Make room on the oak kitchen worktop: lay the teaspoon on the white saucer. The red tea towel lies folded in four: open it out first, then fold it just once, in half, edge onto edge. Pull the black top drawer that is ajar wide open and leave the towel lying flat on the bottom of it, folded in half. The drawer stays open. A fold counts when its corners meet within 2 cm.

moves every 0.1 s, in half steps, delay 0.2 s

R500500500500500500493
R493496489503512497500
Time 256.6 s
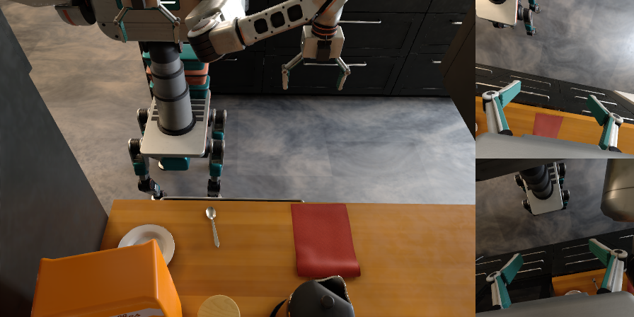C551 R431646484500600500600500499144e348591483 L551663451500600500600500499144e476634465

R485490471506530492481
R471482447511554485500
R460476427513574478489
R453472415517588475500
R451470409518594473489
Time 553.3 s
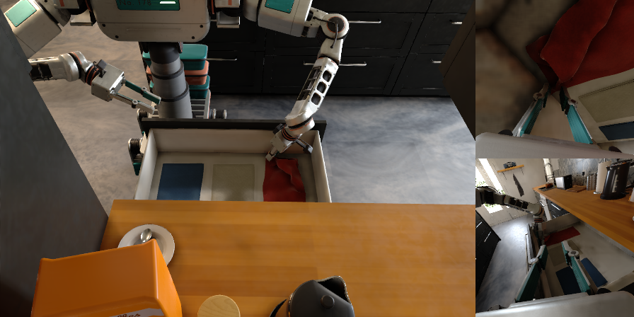C551 R428688461590536476473502404036e288679497 L532762472476594525429500429026e578661523

L514432472498490492511
L527438450493476479500
L540450429488460466520
L552458409481446455500
L558464400480440449514e490482465
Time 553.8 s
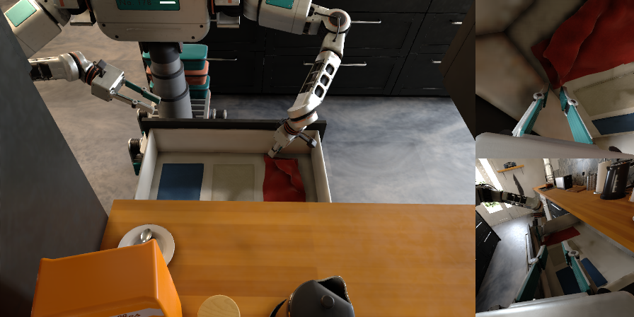C551 R428688461590536476473502404036e288679497 L534752468478595522433502426026e579658525

L560474393477438448500
L560484391480440449509
L559498387480444451500
L557508387481448455505
L551514397482456459500
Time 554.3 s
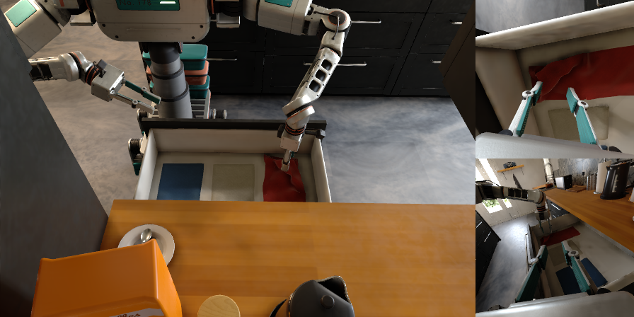C551 R428688461590536476473502404036e288679497 L545746447506600505470507405065e575655515

L541514416486464466500
L528510444490476478500
hold
hold
hold
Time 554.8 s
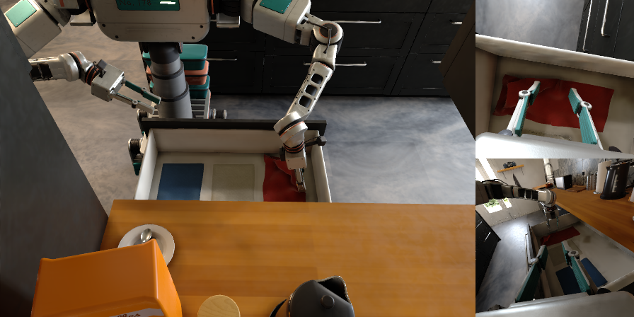C551 R428688461590536475473502404036e288679497 L553747430527596501496502400070e568658503

hold
hold
hold
L503522495499500496494
L506544492501500494488
L510562489500500492500
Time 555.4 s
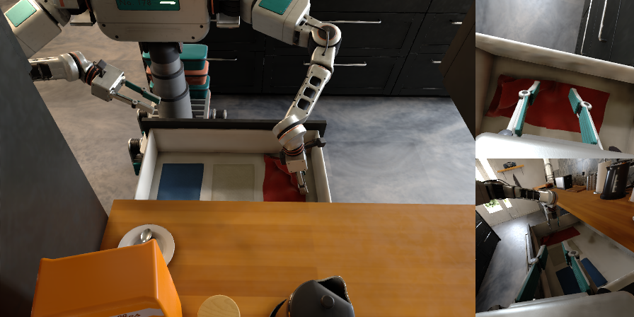C551 R428688461590536476473502404036e288679497 L554748429529596500498501400070e567658502

L512568489500500492500
L508558492
L503548495499500496500
L501538498
L500536500
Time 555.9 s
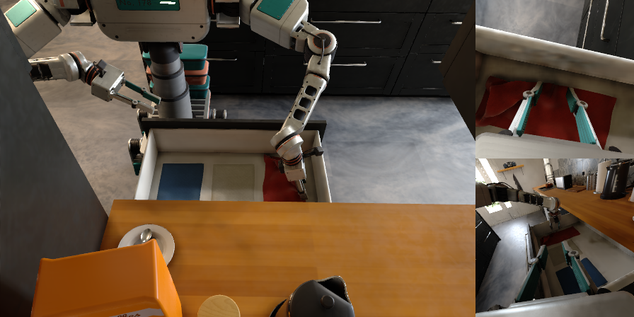C551 R428688461590536476473502404036e288679497 L556758427533594500498501400058e564663499

L502534500e492510494
L500532500e492508492
L500524500
L500512498500500500508
L500510498
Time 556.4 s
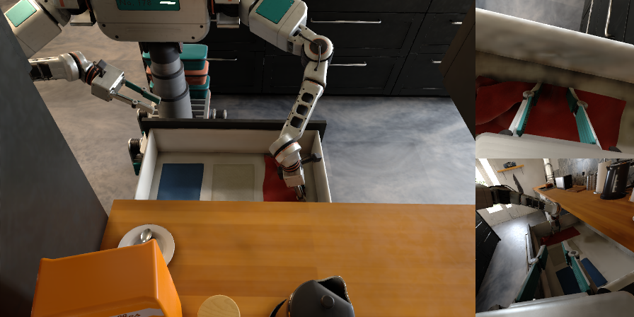C551 R428688461590536476473502404036e288679496 L556765427534594500498501400058e561666497

L499510496502500500515
L500510492
L500508492502500500507
L502510489
L502508489500500500507
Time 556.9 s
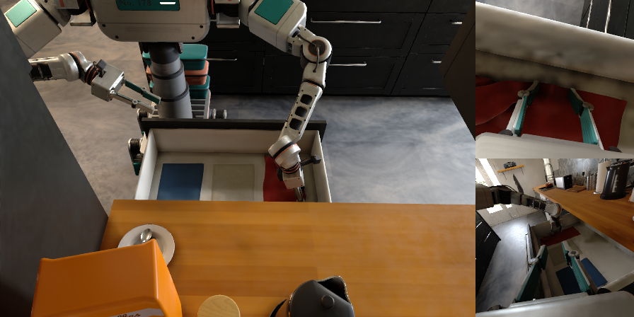C551 R428688461590536476473502404036e288679496 L556766426535594500498501400073e561666496

L501508487
L501508487498500500506
L501508485
L503508487500500500507
L503510485
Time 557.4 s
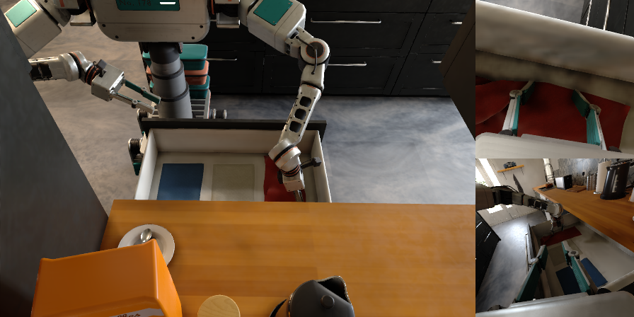C551 R428688461590536476473502404036e288679496 L556767424534594500498501400096e559667494

L503508487500500500507
L503510487
L503508487
hold
hold
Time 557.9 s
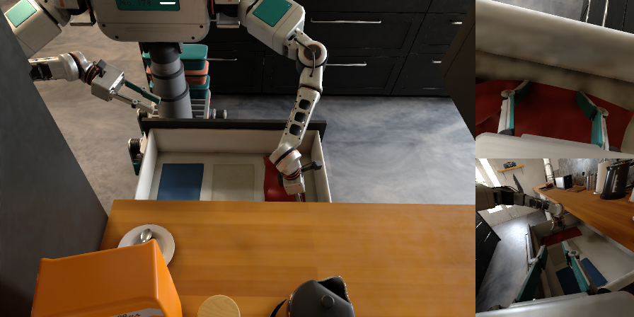C551 R428688461590536475473501404036e288679496 L556768421534594501498502400112e556668492

hold
L501506496
hold
hold
L500480498
L498456499496500501493
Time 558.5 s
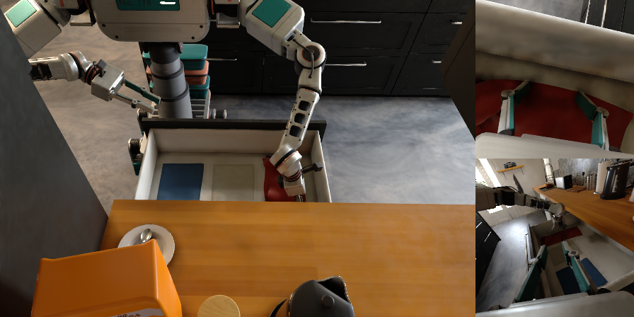C551 R428688461590536476473502404036e288679496 L556768420534594501498502400112e556668492

L487432497497500505500
L469422499499500513482
L433438502501500529500
L400460502500500543485
L373478502501500553500
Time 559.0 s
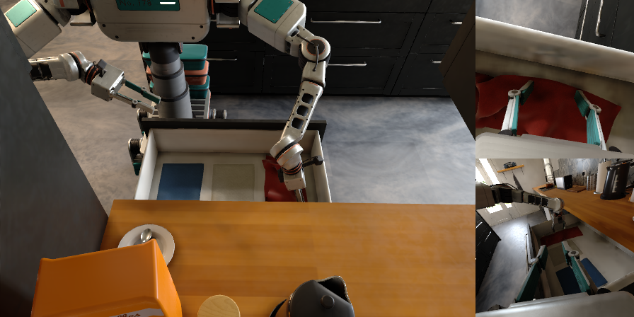C551 R428688461590536476473501404036e288679496 L554758420531595500498500400094e559665494

L361486503500500560489e506500507
L367498503502500557500
L383512502500500551500
L418534503501500537500
L453550501
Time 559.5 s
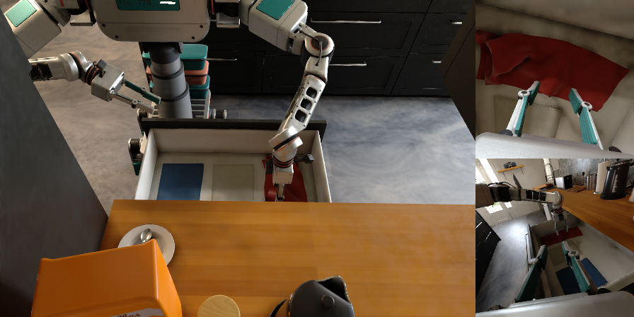C551 R428688461590536476473502404036e288679497 L530754421498600500498500400071e561663496

L480554501
L494548499
L498542500
L500538500
L500528502
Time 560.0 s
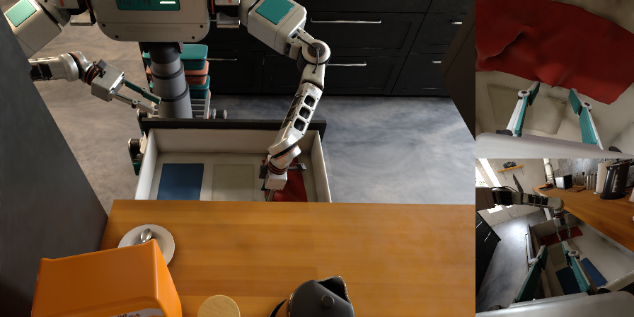C551 R428688461590536476473502404036e288679497 L522763421485599501498501400071e559669495

L500516500
hold
hold
hold
hold
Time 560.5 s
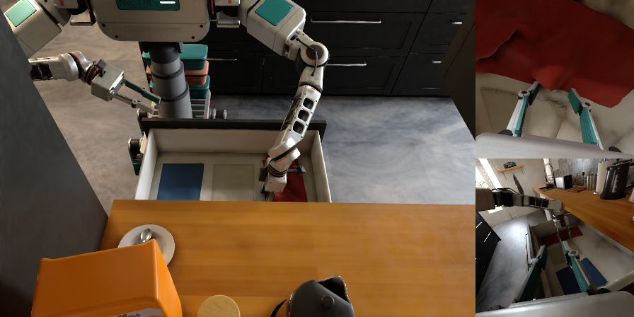C551 R428688461590536476473502404036e288679497 L522766421485599499498499400071e558670495

L501510506502500500500
L501510504500500500507
L500512502
L500512498502500500515
L501512494
L500510490502500500507
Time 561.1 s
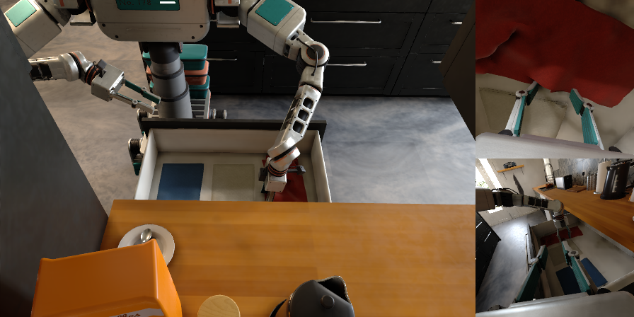C551 R428688461590536476473502404036e288679497 L522766421485599499498498400084e559670496

L499512488
L499510488500500500507
L499512486500500500500
L501510487500500500506
L501512485
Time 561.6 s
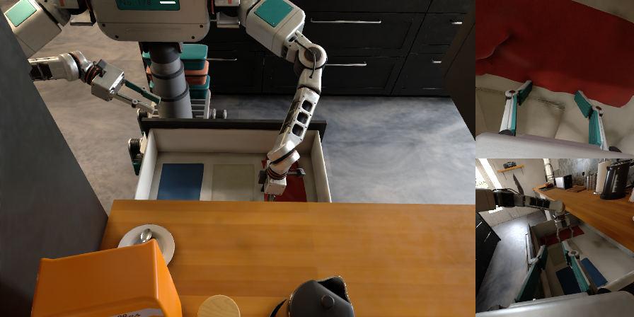C551 R428688461590536475473501404036e288679497 L522767419485599500498500400102e556672493

L499510488500500500507
L499512486
L499510488
hold
hold
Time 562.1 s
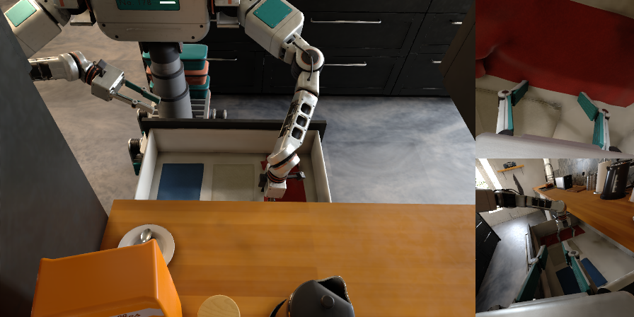C551 R428688461590536475473501404036e288679497 L522768417485599500498500400118e554673491

L499508496498500500497
L499508496
hold
hold
hold
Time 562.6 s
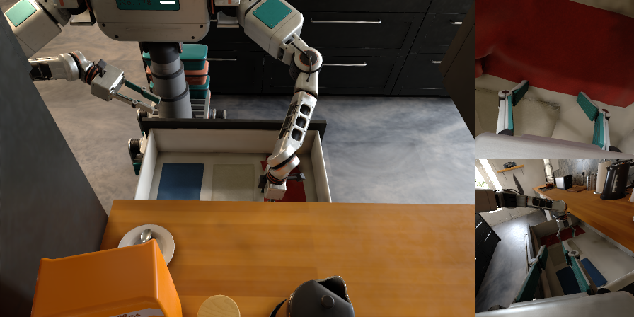C551 R428688461590536476473501404036e288679497 L522768416485599501498501400117e553673491

hold
L500484498
L500460500498500500493
L504436507
L510422522500500498478e541452525
L523424552500500492500
L528442563500500492500
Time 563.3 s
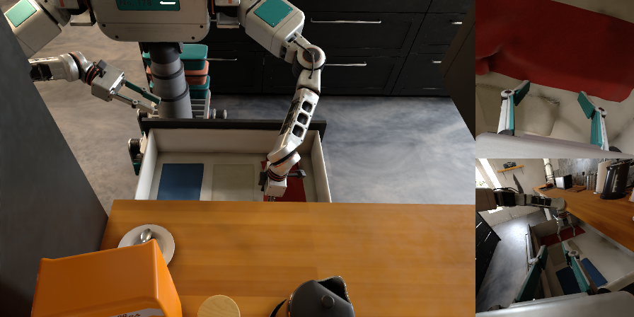C551 R428688461590536476473502404036e288679497 L522761417486599500498500400099e557669493

L523464554
L513482530501500496500
hold
L500500502
hold
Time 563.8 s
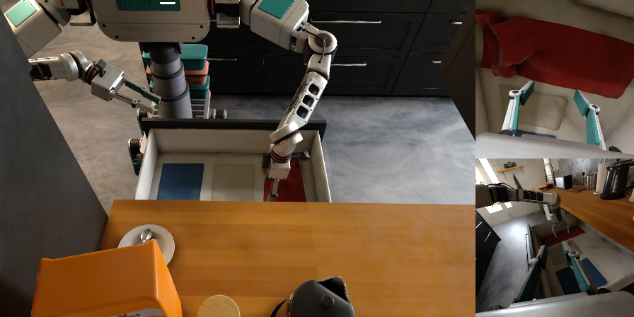C551 R428688461590536476473501404036e288679496 L526753425490599499498499400095e564663499

hold
L509490520500500498462
L519480543501500494464
L530466573500500490500
L537460592501498485500
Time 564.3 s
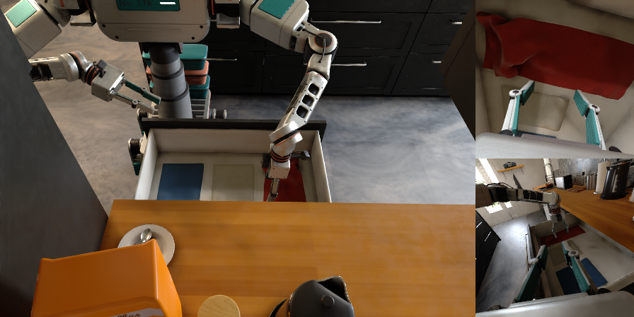C551 R428688461590536476473502404036e288679496 L526753426491600500498500400087e564663499

L538462604503496485500
L533470609502492483500
L522484610502484483500
L514496608504476483496
L507506597504474485500
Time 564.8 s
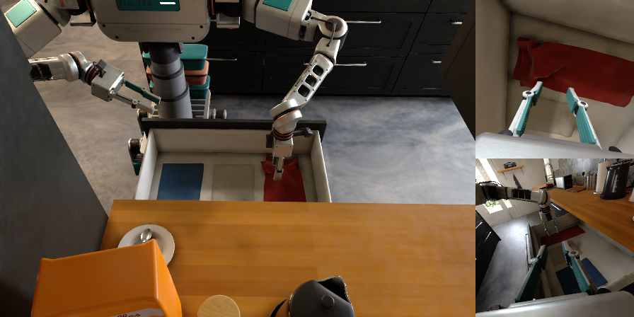C551 R428688461590536476473502404036e288679496 L533746446501600499502499400059e575657515

L503508580503476487500
L503506553
L501504529
hold
hold
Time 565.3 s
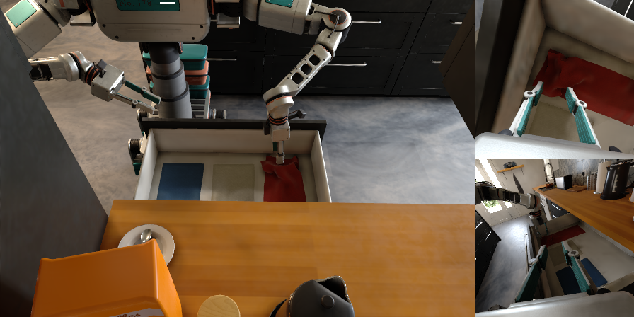C551 R428688461590536476473502404036e288679496 L535747460509600501515499401055e578656522

L500500502502500500500
hold
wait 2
R500500500500500500540 L495504503501516504496
R500500500500500500540 L489506507502534510491
R500500500500500500540 L482510512506556515500
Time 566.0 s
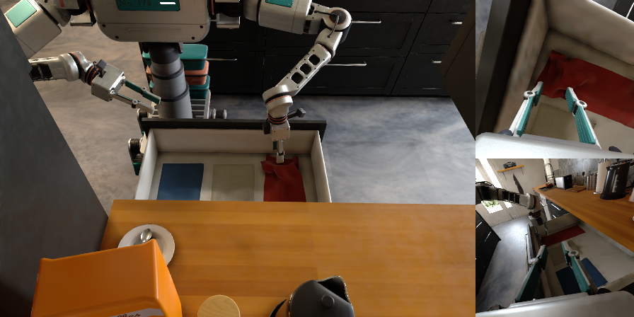C551 R428688461590536476473502404036e288679496 L535747461510600502516500401055e578656523

R500500500500500500540 L479512517507570519495
R500500500500500500533 L478514520507580521500
L476514520505582521494
L474514519505584521500
L476514518505582521500e500498498
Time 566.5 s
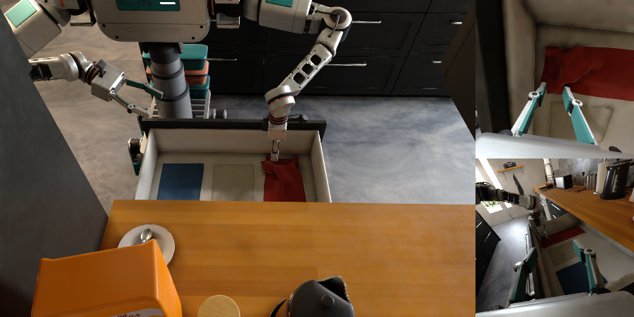C551 R428688461590536476473502404100e288679496 L531749464500600504476504403037e579656525

L478514518507574519497e499500494
L483512514506560517500
L488506509503540512500
hold
hold
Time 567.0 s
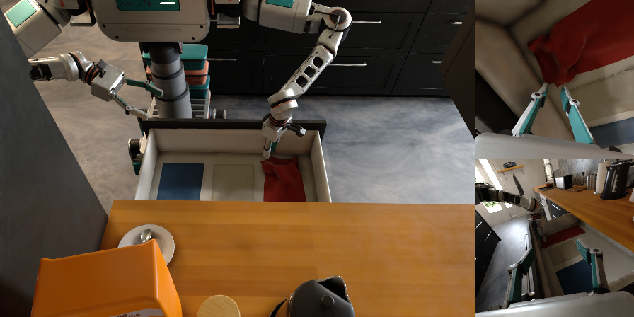C551 R428688461590536476473502404100e288679496 L527751467491599510433501426032e579657525

hold
hold
hold
L501522485492500492500
L502542473486500485497
L501554469481500482500
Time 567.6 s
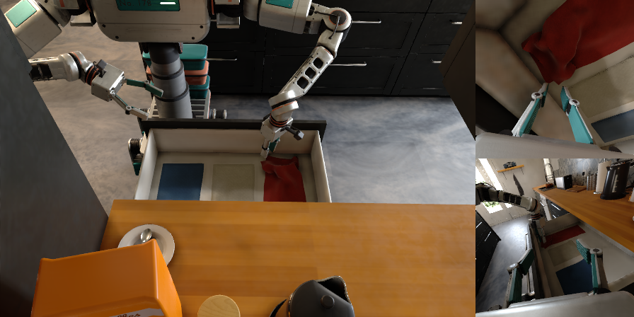C551 R428688461590536476473502404100e288679496 L526751467489599511428500430032e579657525

L503554470484500483500
L502546481487500489500
L502542489
L499540496
L500536500
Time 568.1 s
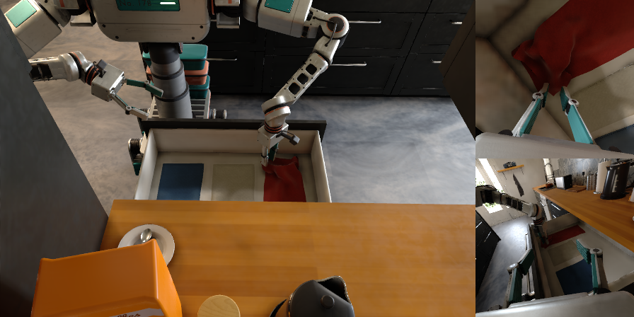C551 R428688461590536476473502404100e288679496 L527760462499600502428500430029e577660521

L500526502
hold
hold
L500504500500500500492
hold
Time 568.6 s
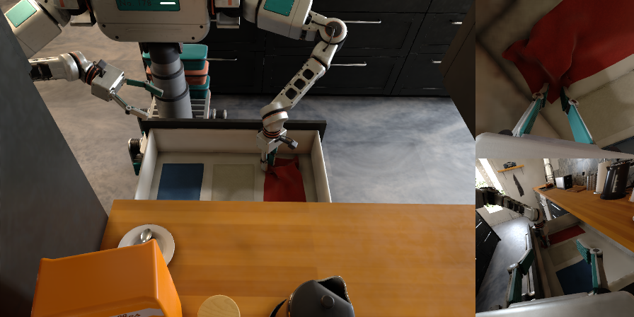C551 R428688461590536476473501404100e288679496 L527766462500600500428500430029e576663520

L500506500
hold
L500504500500500500493
hold
L500504500
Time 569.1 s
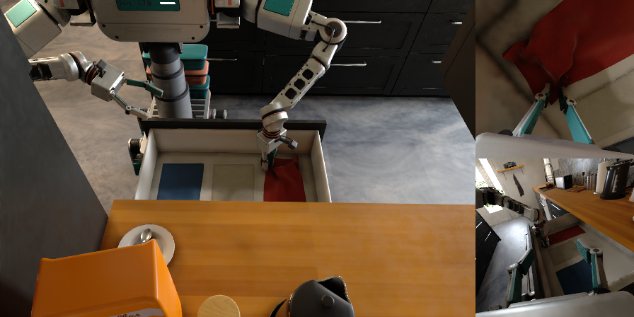C551 R428688461590536476473502404100e288679496 L527766462500600500428500430017e576663519

hold
L500504500500500500494
L500506500
hold
L500506500500500500495
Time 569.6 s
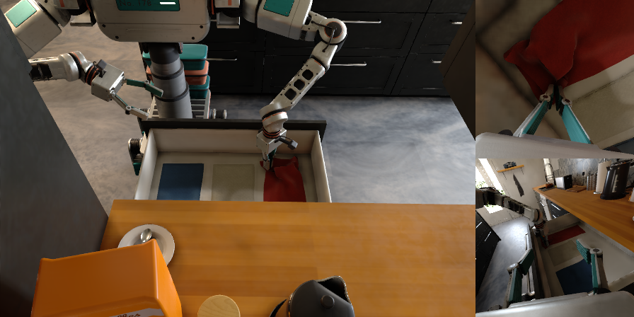C551 R428688461590536476473502404100e288679496 L527766462500600500428500430006e576663519

hold
hold
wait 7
L500482502
L501460506
L504440507502500501500
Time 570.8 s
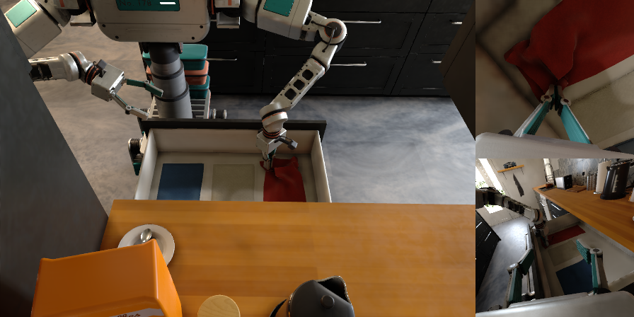C551 R428688461590536476473502404100e288679496 L527766462500600500428500430001e576663519

L505428513505500505500
L507428519511500510500
L509432527518500516500
L510436533522500522500
L510440533524500523500
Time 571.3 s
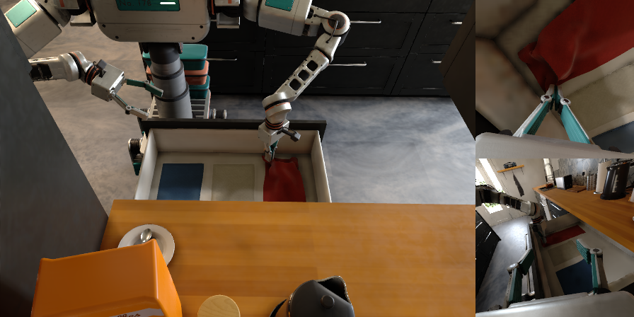C551 R428688461590536476473502404100e288679496 L528755464497600502428500430001e578659523

L506456523
L503476514511500510500
hold
L500498500
hold
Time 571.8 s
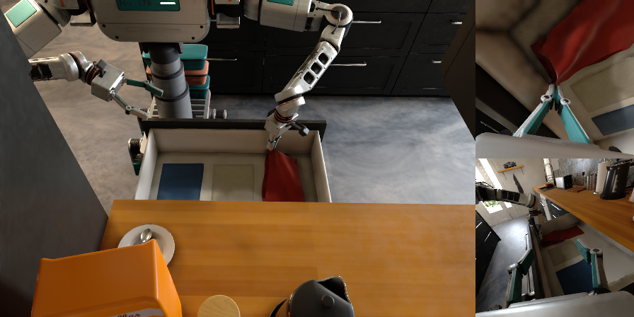C551 R428688461590536476473502404100e288679496 L529746469486598514428500430001e580655528

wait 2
L499514502
L498528507
L496540509
L496546509
L496546509
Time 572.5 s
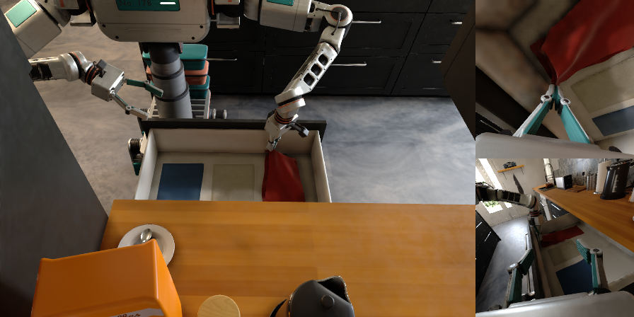C551 R428688461590536476473502404100e288679496 L529748469486598514428500430001e580656528

L498544509
L499532506
hold
hold
hold
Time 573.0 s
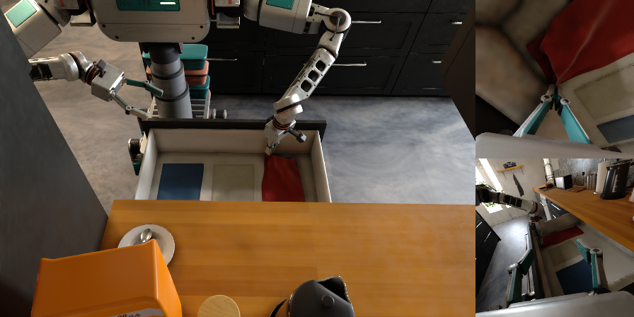C551 R428688461590536476473502404100e288679496 L528756471486598514428500430001e579658527

hold
L502510501
L504520501
L508528500
L512530497
L513530495
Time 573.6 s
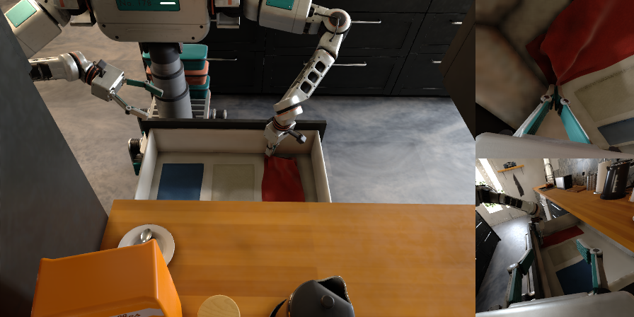C551 R428688461590536476473502404100e288679496 L529758471486598514428500430001e579659527

L515530494e495504489
L513530495
L511528495500500500510
L507520496500500500507
hold
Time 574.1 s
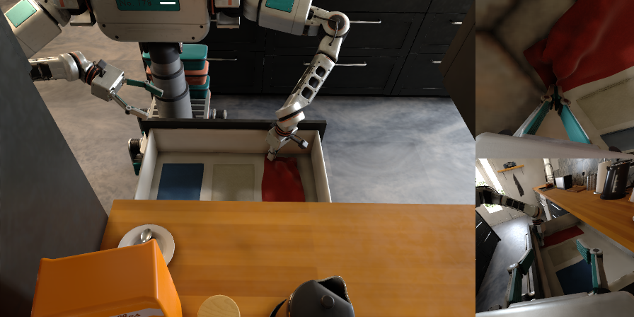C551 R428688461590536476473502404100e288679496 L531764470486598514428500430001e578660525

hold
L500504502500500500504
L500502502
L500502502500500500517
L502502501
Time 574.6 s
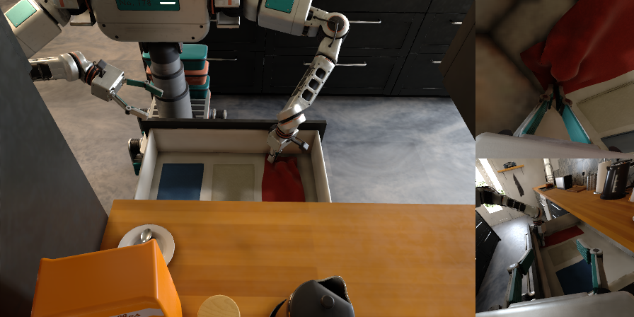C551 R428688461590536476473502404100e288679496 L532765470486598514429500430009e578661524

L502502501502500500506
hold
L500502502
hold
hold
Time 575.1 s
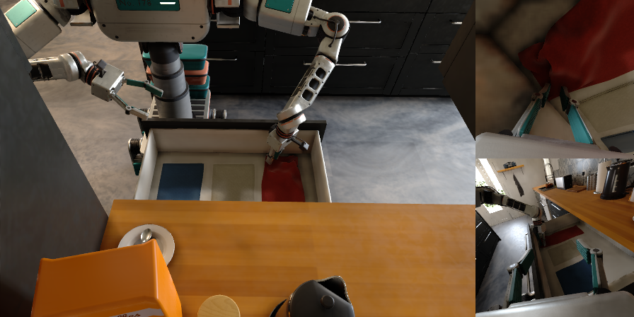C551 R428688461590536476473502404100e288679496 L532765470486598514429500430029e578661524

hold
hold
hold
L500482500
L502464500
L503448497500504500500
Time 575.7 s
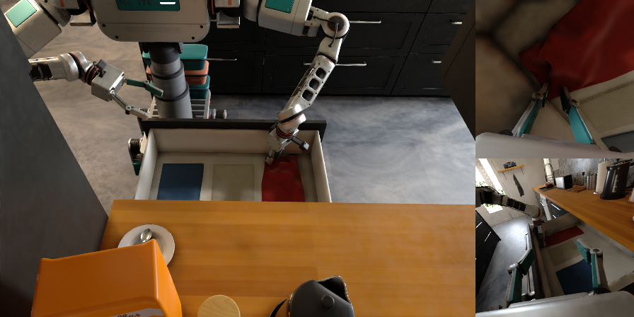C551 R428688461590536476473502404100e288679496 L532765470486598515429500430030e578661524

L508446498500510500500
L511454502502528501500
L515464503502548501500
L520472505504566501500
L522476507504576501500
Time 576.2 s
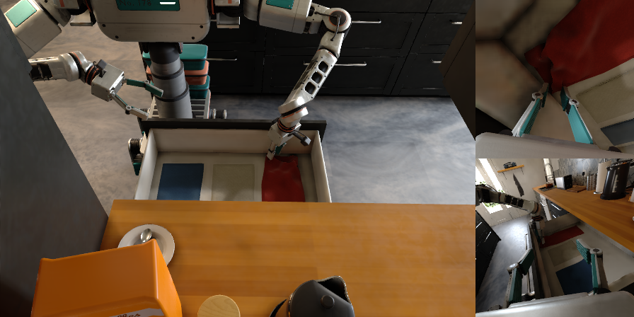C551 R428688461590536476473502404100e288679496 L533756470487598516423500436030e579658526

L525478508507580502500
L525478508507580502500
L522480507504570501500
L518484506504558501500
L511490503502538500500
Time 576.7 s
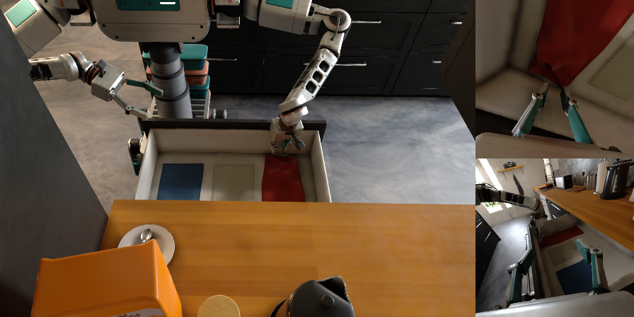C551 R428688461590536476473502404100e288679496 L538751471496597524401500485030e579658525

hold
L502498500
hold
hold
hold
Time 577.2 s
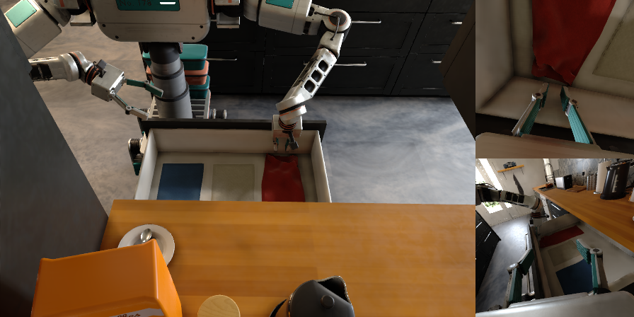C551 R428688461590536476473502404100e288679496 L539750472501597525400500502030e579658524

L501522504506500501540
L501540506513500501540e490510474
L501542506513500501540
L500530502508500500540
L500522500504500499520
L500526502502500500500
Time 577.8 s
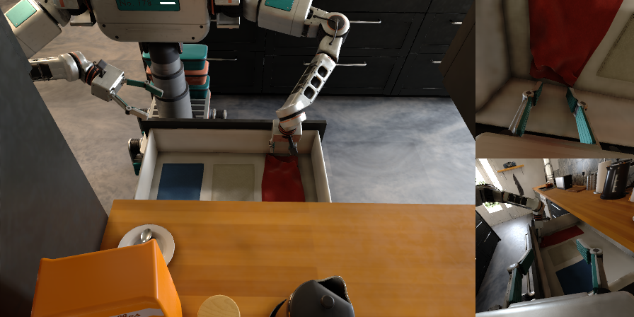C551 R428688461590536476473502404100e288679496 L540755472500595530400500502069e577659521

L500534502502500500500
L502536501
L500534500
L500534500
L500534500500500500500
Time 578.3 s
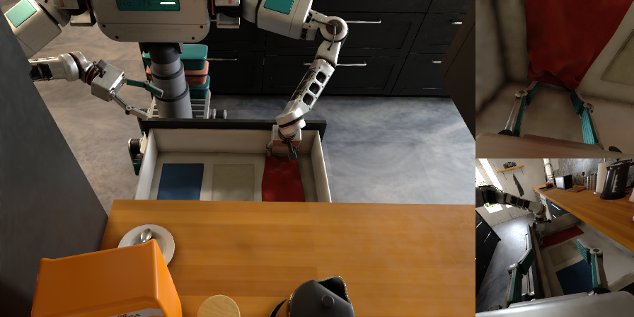C551 R428688461590536476473502404100e288679496 L540760472501595531400500502078e576661519

L500532500
L500524500
L500514500
hold
hold
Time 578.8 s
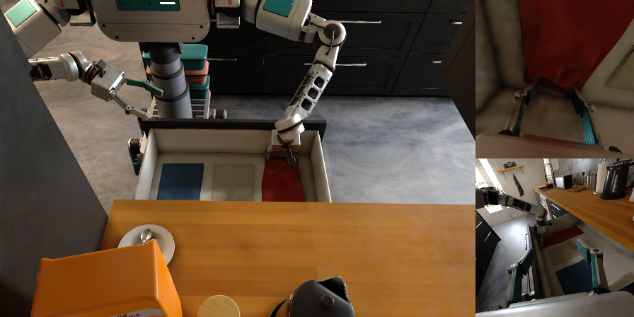C551 R428688461590536476473501404100e288679496 L540766472500595532400500501079e575664517

hold
L504508501500500500506
L506510501500500498512
L508510500
L511508502500500498506
L513508501
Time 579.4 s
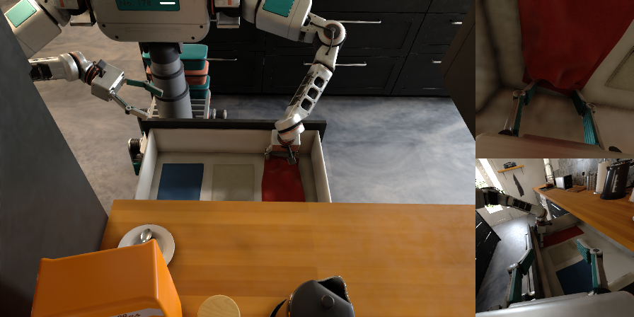C551 R428688461590536476473502404100e288679496 L540766472501595532400500501091e575664517

L513508501500500500505
L513508503
L511508502500500500506
L511510503
L511508502500500498505
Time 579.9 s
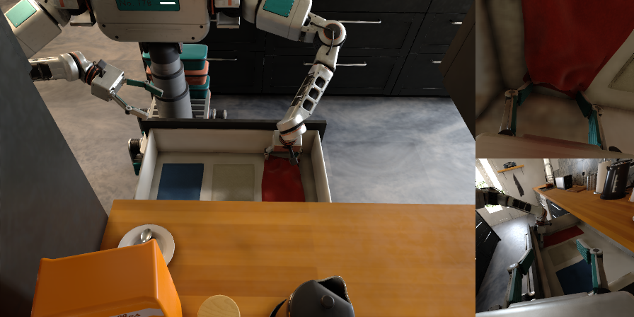C551 R428688461590536476473502404100e288679496 L542767472500595531400500501107e575664518

L513508503
L513508503501500498506
L513510503
L511508502
L509508502500500498497
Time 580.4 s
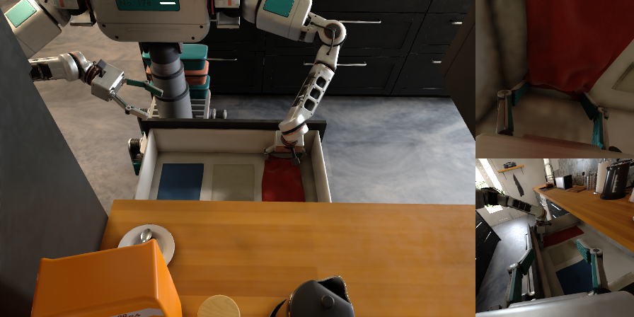C551 R428688461590536476473502404100e288679496 L544768473500595531400500501122e575664518

hold
L507506502500500498508
hold
hold
hold
